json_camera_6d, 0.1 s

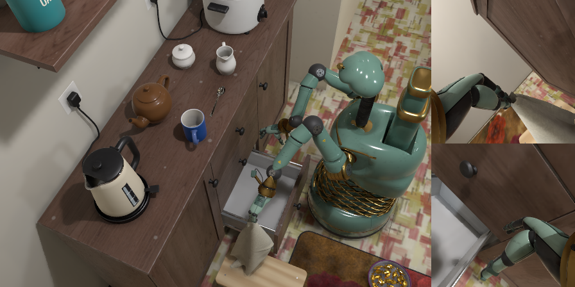R 251 -16 1974, 10 54 84, -90 -31 30, 81, tips 13 -10 103, 18 89 104, 3 90 105. L 141 281 1640, -4 72 70, 51 -59 63, 0, tips 11 -37 105, 18 -39 104, 4 -36 104. Camera 2068, -10 -54 -84
{"right": {"position": [0.251, -0.016, 1.974], "rotation": [-0.421, 0.784, -0.456, -0.902, -0.307, 0.304], "gripper": 0.081, "thumb": [0.013, -0.010, 0.103], "index": [0.018, 0.089, 0.104], "middle": [0.003, 0.090, 0.105]}, "left": {"position": [0.141, 0.281, 1.640], "rotation": [-0.861, -0.377, 0.341, 0.507, -0.587, 0.632], "gripper": 0.000, "thumb": [0.011, -0.037, 0.105], "index": [0.018, -0.039, 0.104], "middle": [0.004, -0.036, 0.104]}}

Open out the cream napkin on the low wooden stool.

{"right": {"position": [0.251, -0.016, 1.973], "rotation": [-0.422, 0.784, -0.456, -0.901, -0.308, 0.306], "gripper": 0.081, "thumb": [0.013, -0.010, 0.103], "index": [0.018, 0.089, 0.104], "middle": [0.003, 0.090, 0.105]}, "left": {"position": [0.141, 0.281, 1.640], "rotation": [-0.861, -0.377, 0.341, 0.507, -0.586, 0.632], "gripper": 0.000, "thumb": [0.017, -0.068, 0.087], "index": [0.015, -0.021, 0.094], "middle": [0.004, -0.029, 0.100]}}
